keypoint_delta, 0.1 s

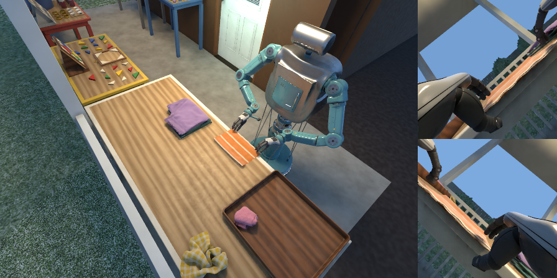R 244 1162 1062, -50 70 -51, -49 -71 -50, 54, tips 15 12 125, 21 81 126, 4 82 126. L 385 1163 874, -63 70 -34, 61 72 33, 54, tips 15 -12 124, 21 -81 125, 4 -81 125. Base. Camera 1970, 3 77 64, 100 -4 0

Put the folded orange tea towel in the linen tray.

R487499486498496498503502503t500500500i500499499 L484497490503504502497498499t500500500i500500500 B500500500
